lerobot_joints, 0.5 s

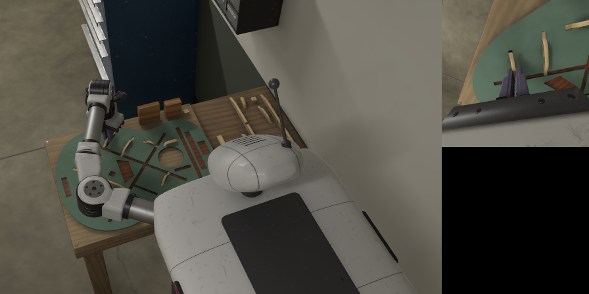R joints -62 96 86 86 84 95 21, 780 184 35, 0 0 -100, -72 -70 0, 6. Torso joints 585. Base. Camera -342 364 1404, 54 -30 -78, -40 -91 7
{"j1.pos": -62.1, "j2.pos": 96.2, "j3.pos": 85.8, "j4.pos": 85.9, "j5.pos": 84.3, "j6.pos": 94.5, "j7.pos": 21.3, "grip.pos": 5, "t1.pos": 585.3, "forward.pos": 0.0, "left.pos": 0.0, "turn_left.pos": 0.0}

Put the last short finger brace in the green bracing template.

{"j1.pos": -62.1, "j2.pos": 95.7, "j3.pos": 86.3, "j4.pos": 86.0, "j5.pos": 84.6, "j6.pos": 94.1, "j7.pos": 21.2, "grip.pos": 0, "t1.pos": 585.4, "forward.pos": 0.0, "left.pos": 0.0, "turn_left.pos": 0.0}
